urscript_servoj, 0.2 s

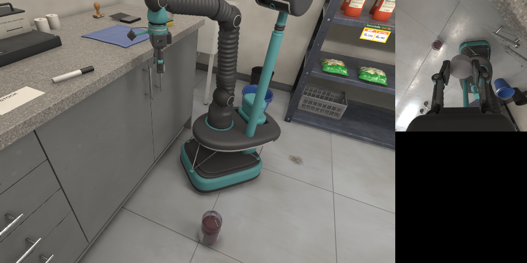R joints -19 2 80 0 98 -157, 462 141 894, 0 1 -100, -7 -100 -1, 42. Torso joints 155. Camera 670 983 1284, -33 -70 -63, -92 37 7
servoj([-0.3342, 0.0264, 1.3948, 0.0065, 1.7168, -2.7392])
rq_move(143)
set_torso([0.155])

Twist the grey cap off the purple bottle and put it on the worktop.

servoj([-0.2510, 0.0853, 1.2171, -0.0024, 1.8356, -2.7541])
rq_move(168)
